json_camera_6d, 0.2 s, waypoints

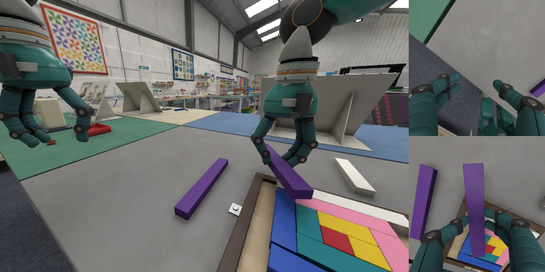R 155 46 286, 0 94 33, 100 2 -6, 25, tips 0 -22 145, 12 20 147, -12 20 146. L -280 -1 263, 0 94 34, 99 -5 14, 57, tips 0 38 145, 12 -36 147, -12 -37 147. Base. Camera 218, 0 -94 -33
{"right": {"position": [0.155, 0.046, 0.286], "rotation": [0.064, -0.333, 0.941, 0.998, 0.023, -0.060], "gripper": 0.025, "thumb": [0.000, -0.022, 0.145], "index": [0.012, 0.020, 0.147], "middle": [-0.012, 0.020, 0.146]}, "left": {"position": [-0.280, -0.001, 0.263], "rotation": [-0.150, -0.331, 0.932, 0.989, -0.054, 0.140], "gripper": 0.057, "thumb": [0.000, 0.038, 0.145], "index": [0.012, -0.036, 0.147], "middle": [-0.012, -0.037, 0.147]}, "base": [0.000, 0.000, 0.000]}

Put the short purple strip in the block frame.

{"right": {"position": [0.137, 0.054, 0.265], "rotation": [0.215, -0.326, 0.920, 0.977, 0.074, -0.202], "gripper": 0.010, "thumb": [0.000, -0.012, 0.142], "index": [0.012, 0.011, 0.145], "middle": [-0.012, 0.012, 0.145]}, "left": {"position": [-0.280, -0.001, 0.263], "rotation": [-0.150, -0.331, 0.931, 0.989, -0.054, 0.140], "gripper": 0.058, "thumb": [0.000, 0.038, 0.146], "index": [0.012, -0.037, 0.147], "middle": [-0.012, -0.037, 0.147]}, "base": [0.000, 0.000, 0.000]}
